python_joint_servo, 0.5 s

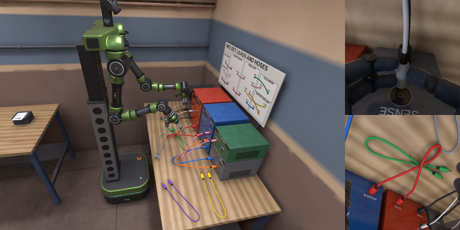R joints 13 -16 130 -8 -71 -142, 437 -281 200, 22 22 -95, -71 70 0, 126, tips 0 -75 146, 12 74 147, -12 74 147. L joints -9 24 70 -38 -91 -80, 645 194 116, 16 -6 -99, 1 100 -6, 9, tips 0 13 128, 12 -13 130, -12 -13 130. Torso joints 716. Base. Camera 155 -1332 1061, 20 80 -56, 98 -21 4
right.servo_j([0.227, -0.276, 2.269, -0.144, -1.246, -2.482])
right.gripper.move(0.126)
right.move_thumb(0.000, -0.075, 0.146)
right.move_index(0.012, 0.074, 0.147)
right.move_middle(-0.012, 0.074, 0.147)
left.servo_j([-0.159, 0.425, 1.223, -0.658, -1.597, -1.392])
left.gripper.move(0.009)
left.move_thumb(0.000, 0.013, 0.128)
left.move_index(0.012, -0.013, 0.130)
left.move_middle(-0.012, -0.013, 0.130)
torso.move(0.716)
base.move(0.000, 0.000, 0.000)

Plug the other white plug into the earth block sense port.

left.servo_j([-0.157, 0.430, 1.223, -0.658, -1.600, -1.398])
left.gripper.move(0.000)
left.move_thumb(0.000, 0.009, 0.126)
left.move_index(0.012, -0.010, 0.128)
left.move_middle(-0.012, -0.011, 0.129)
